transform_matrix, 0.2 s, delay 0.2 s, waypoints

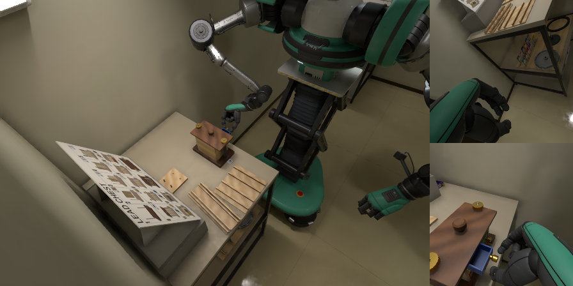R 346 -191 899, 50 2 -87, 3 -100 0, 14, tips 15 26 125, 15 66 126, 6 44 74, -10 40 66, -21 39 59. L 306 409 845, 0 0 -100, -80 60 0, 13, tips 15 -33 124, 24 -61 125, 7 -61 125, -10 -40 66, -21 -39 60. Base. Camera 862 297 1672, -41 -48 -78, -67 74 -9
right matrix: 0.868 0.033 0.496 0.346 0.027 -0.999 0.020 -0.191 0.497 -0.004 -0.868 0.899; gripper: 0.014; thumb: 0.015 0.026 0.125; index: 0.015 0.066 0.126; middle: 0.006 0.044 0.074; ring: -0.010 0.040 0.066; little: -0.021 0.039 0.059
left matrix: -0.605 -0.796 0.004 0.306 -0.797 0.605 0.000 0.409 -0.002 -0.003 -1.000 0.845; gripper: 0.013; thumb: 0.015 -0.033 0.124; index: 0.024 -0.061 0.125; middle: 0.007 -0.061 0.125; ring: -0.010 -0.040 0.066; little: -0.021 -0.039 0.060
base: 0.000 0.000 0.000

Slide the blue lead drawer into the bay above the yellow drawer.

right matrix: 0.865 0.025 0.501 0.356 0.023 -1.000 0.010 -0.191 0.501 0.003 -0.865 0.899; gripper: 0.007; thumb: 0.015 0.031 0.125; index: 0.015 0.060 0.126; middle: 0.006 0.044 0.073
left matrix: -0.616 -0.788 0.000 0.306 -0.788 0.616 0.005 0.409 -0.004 0.003 -1.000 0.845; gripper: 0.014
base: 0.000 0.000 0.001
